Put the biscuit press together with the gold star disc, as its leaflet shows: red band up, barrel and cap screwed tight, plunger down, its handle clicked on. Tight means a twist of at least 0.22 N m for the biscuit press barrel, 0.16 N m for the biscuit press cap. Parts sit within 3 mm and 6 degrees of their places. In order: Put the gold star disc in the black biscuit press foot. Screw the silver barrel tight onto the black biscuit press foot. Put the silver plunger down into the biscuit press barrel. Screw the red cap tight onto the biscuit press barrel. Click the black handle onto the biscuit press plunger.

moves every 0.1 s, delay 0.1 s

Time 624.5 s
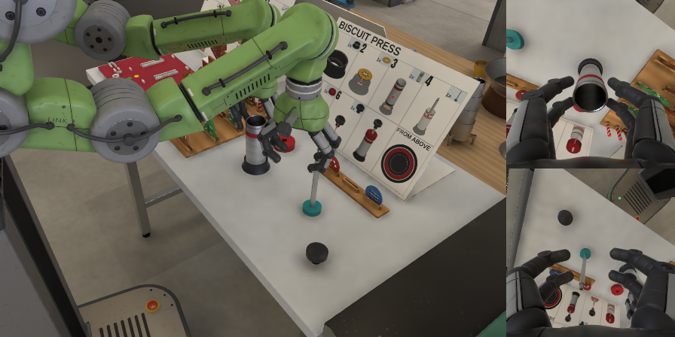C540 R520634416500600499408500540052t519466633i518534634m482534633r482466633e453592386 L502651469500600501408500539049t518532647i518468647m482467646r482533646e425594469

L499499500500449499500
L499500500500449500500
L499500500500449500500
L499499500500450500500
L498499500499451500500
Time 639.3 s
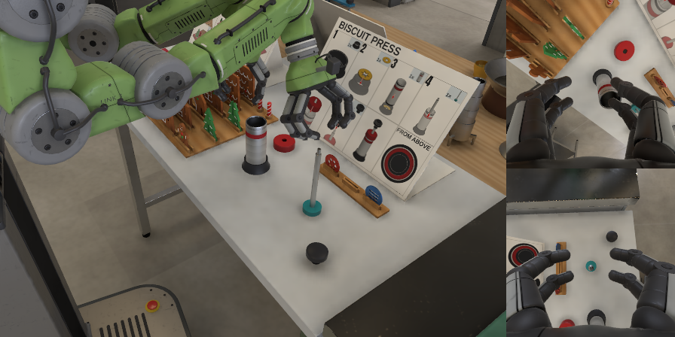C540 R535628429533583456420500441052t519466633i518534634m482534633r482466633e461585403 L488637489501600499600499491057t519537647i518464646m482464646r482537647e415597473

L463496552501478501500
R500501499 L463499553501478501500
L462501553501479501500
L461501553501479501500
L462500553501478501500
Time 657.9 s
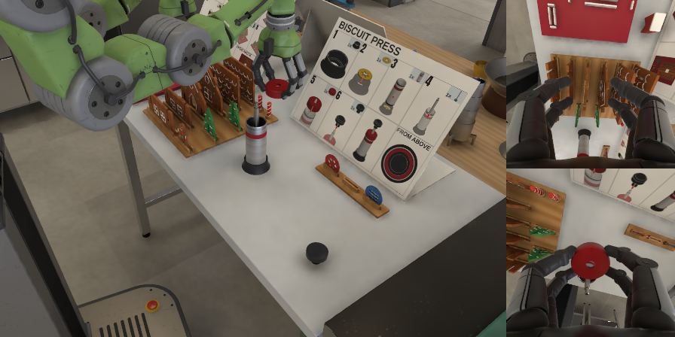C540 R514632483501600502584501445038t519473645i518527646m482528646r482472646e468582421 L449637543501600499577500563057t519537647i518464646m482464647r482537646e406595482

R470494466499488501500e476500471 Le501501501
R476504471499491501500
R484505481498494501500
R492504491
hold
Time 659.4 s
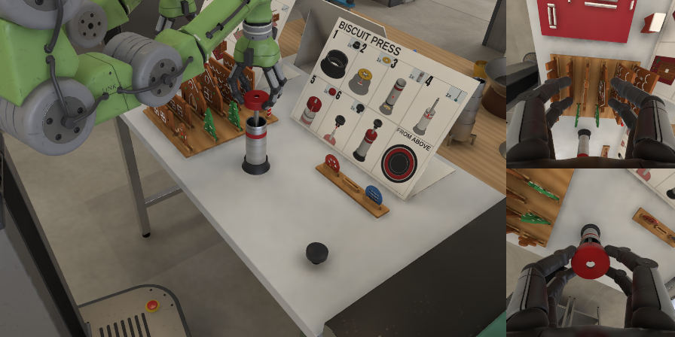C540 R503635470500600501592501461038t519473645i518527646m482528646r482472646e457584408 L449637543501600499577500563057t519537647i518464646m482464647r482537646e406595482

R499515498
R499516498
R499515499
R500512499
R500507499
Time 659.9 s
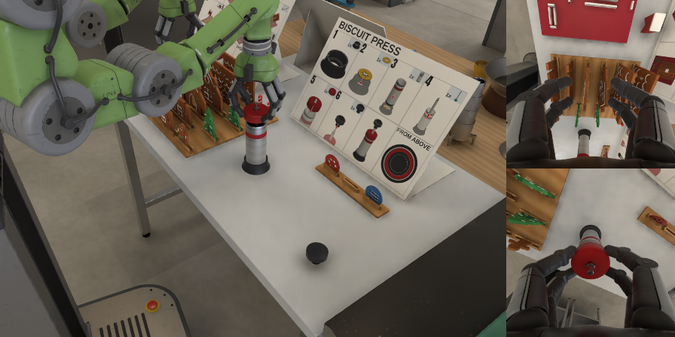C540 R502643470500600501592501461038t519473645i518527646m482528646r482472646e457588407 L449637543501600499577500563057t519537647i518464646m482464647r482537646e406595482

Ri501462483m501461482r501539482
R499499499
hold
Ri501462483m501461482r501539482
Ri501462483m501461482r501539482
Ri501462483m501461482r501539482
Ri501462483m501461482r501539482
Ri501462483m501461482r501539482
R500500498i501462483m501461482r501539482
R500502498i502462483m502461482r502539482
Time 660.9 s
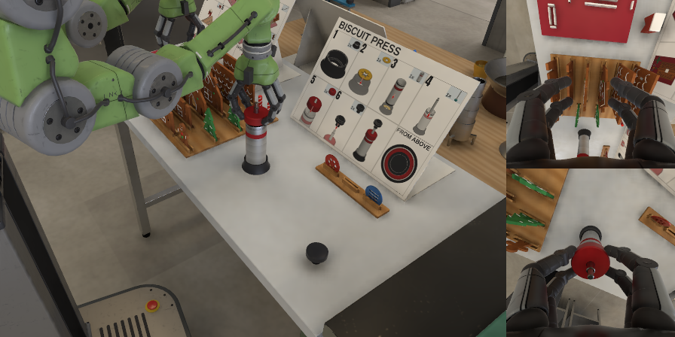C540 R502644470500600501592501461038t519473645i518527646m482528646r482472646e457589407 L449637543501600499577500563057t519537647i518464646m482464647r482537646e406595482

R499505498i502462483m502461482r502539482
R499506499i502462483m502461482r502539482
R499506499i502462483m502461482r502539482
R499504499i502462483m502461482r502539482
Ri502462483m502461482r502539482
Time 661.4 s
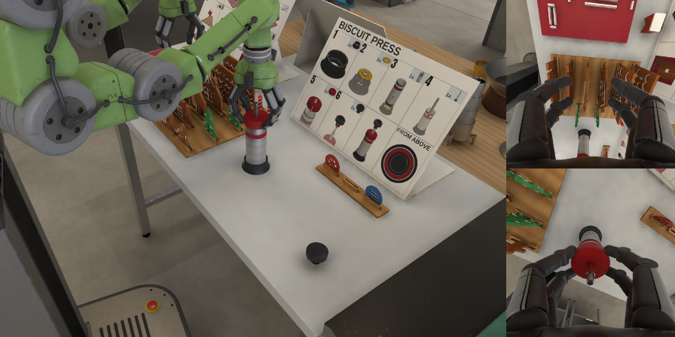C540 R502647470500600501592501461038t519473645i518527646m482528646r482472646e457590407 L449637543501600499577500563057t519537647i518464646m482464647r482537646e406595482

Ri502462483m502461482r502539482
Ri502462483m502461482r502539482
Ri502462483m502461482r502539482
R500501498i502462483m502461482r502539482
R500504498i502462483m502461482r502539482
R500507498i502462483m502461482r502539482
R500509498i502462483m502461482r502539482
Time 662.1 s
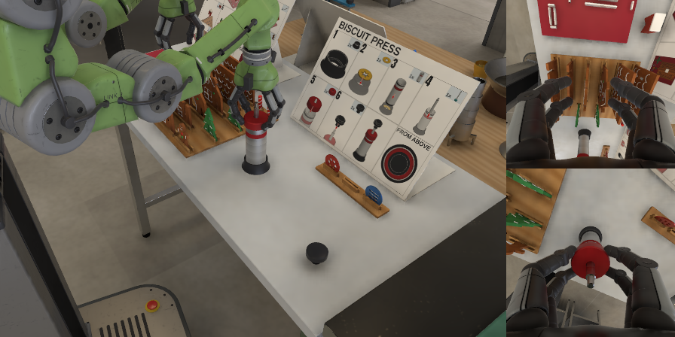C540 R502647470500600501592501461038t519473645i518527646m482528645r482472645e457590407 L449637543501600499577500563057t519537647i518464646m482464647r482537646e406595482

R500510498500507500500i502462483m502461482r502539482
R500510498500520500500t498526490i502462483m502461483r502539483
R500510498499535501500t499527490
R500510498499547501500
R500509498500553501500
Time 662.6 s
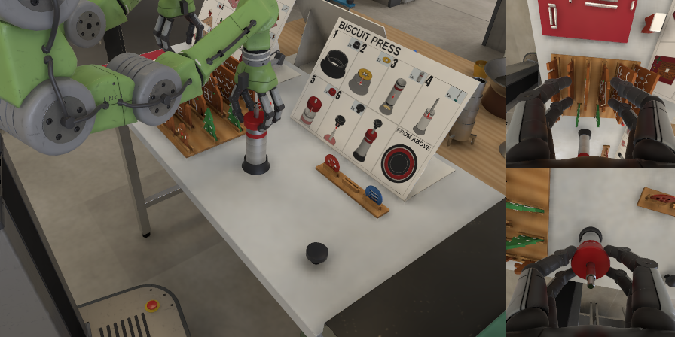C540 R502647470501600501564501423038t519473645i518527645m482528645r482472645e457592408 L449637543501600499577500563057t519537647i518464646m482464647r482537646e406595483

R500509498500555501500
R500509498500556501500
R499509498499555501500
R499509498499555501500
R499509498500555500500
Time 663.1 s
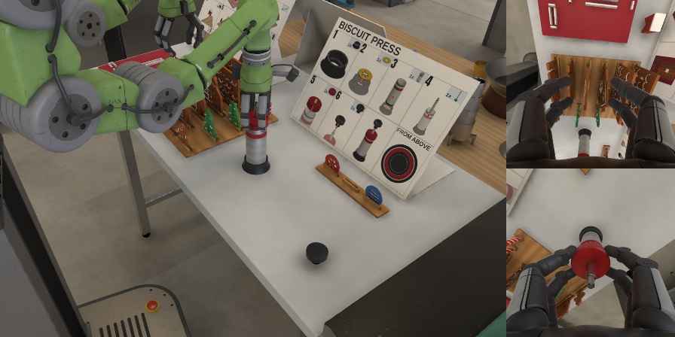C540 R502648469501600501476501403038t520474645i518527645m482528645r482472645e457596408 L449637543501600499577500563057t519537647i518464646m482464647r482537646e406595483

R499509498500555500500
R499509498500556501500
R499509498500556501500
R499509498500555501500
R498509498499555501500
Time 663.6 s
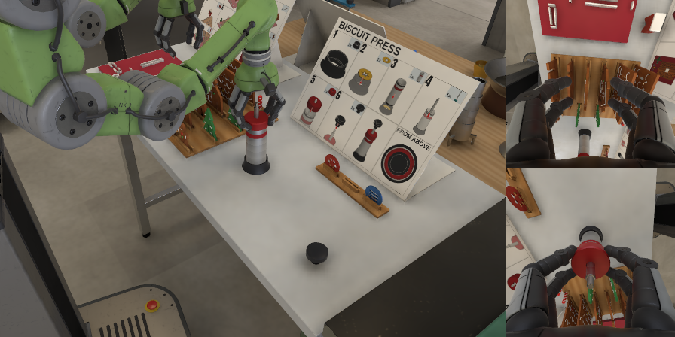C540 R501648470501600500402501481038t520474645i518527645m482528645r482472645e458600408 L449637543501600499577500563057t519537647i518464646m482464647r482537646e406595483

R499509498499555501500
R499509498500556500500
R499509498500555500500
R499509498500555501500
R499509498500555501500
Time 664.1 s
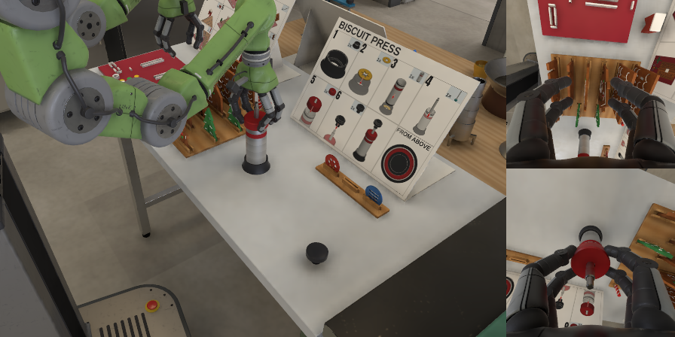C540 R501648470501600500433500574038t520473645i518527645m482528645r482472645e458604409 L449637543501600499577500563057t519537647i518464646m482464647r482537646e406595483

R499509498499556501500
R499509498499556501500
R499509498500555501500
R499508498500555501500
R499508498500555501500
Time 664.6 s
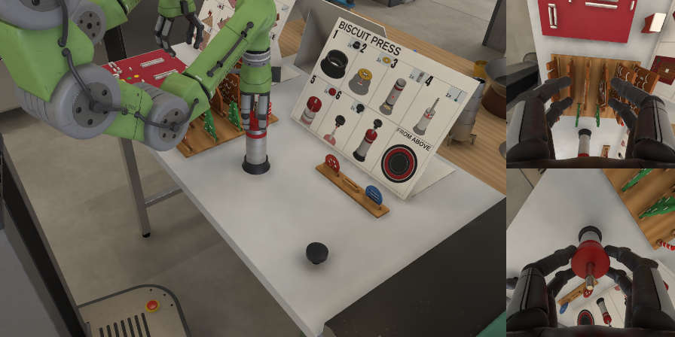C540 R501648471500600500520500598038t520473645i518527645m482528645r482472645e458606410 L449637543501600499577500563057t519537647i518464646m482464647r482537646e406595483

R499508498500555501500
R499508498500550501500
R499508498499542500500
R499508498499529500500
hold
